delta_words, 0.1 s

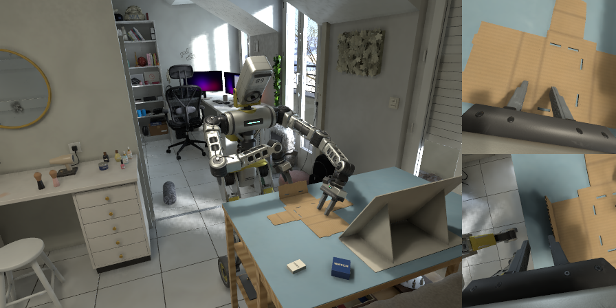R 256 658 1322, 34 94 6, 32 -5 -95, 37. L 374 706 1110, -46 87 -16, -32 1 95, 44. Base. Camera 724, -2 35 94, 100 6 0

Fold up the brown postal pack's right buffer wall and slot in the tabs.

R right 5 down 23 near 14 tipnear 4 tipright 1 open 1 L down 14 away 2 tipaway 1 open 1 B500500500
